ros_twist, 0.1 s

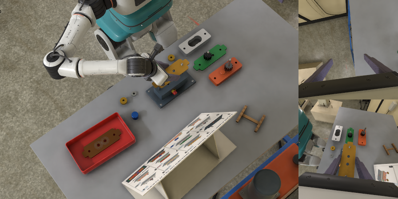R 437 -174 1044, 2 57 -82, 100 -4 0, 56. L 493 453 1059, 0 0 -100, 0 -100 0, 128. Base. Camera 1082 -727 2562, -36 24 -90, 65 76 -6

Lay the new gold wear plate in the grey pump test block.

right_twist: {linear: {x: -0.003, y: 0.000, z: -0.026}, angular: {x: 0.00, y: 0.00, z: 0.00}}
right_gripper: {position: 0.046}
left_twist: {linear: {x: 0.000, y: 0.000, z: 0.000}, angular: {x: 0.00, y: 0.00, z: 0.00}}
left_gripper: {position: 0.128}
cmd_vel: {linear: {x: 0.000, y: 0.000}, angular: {z: 0.00}}
